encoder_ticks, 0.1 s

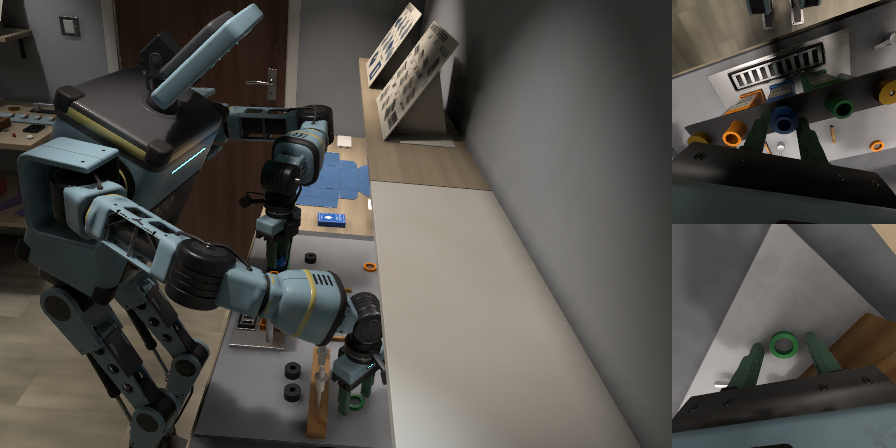R joints 111 28 -111 57 -80 70 57, 633 -279 23, 0 1 -100, -51 -86 0, 59. L joints 120 9 -95 105 95 -85 77, 389 -33 160, 0 0 -100, 33 95 0, 37. Torso joints 430. Base. Camera 692 -1065 831, -15 87 -47, 97 21 8
3307,2371,790,2692,1142,2843,2699,59,3419,2149,967,3244,3127,1085,2921,37,430,0,0,2048

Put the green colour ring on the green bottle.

3310,2371,788,2695,1140,2844,2703,21,3422,2148,955,3245,3126,1097,2922,27,429,0,0,2048
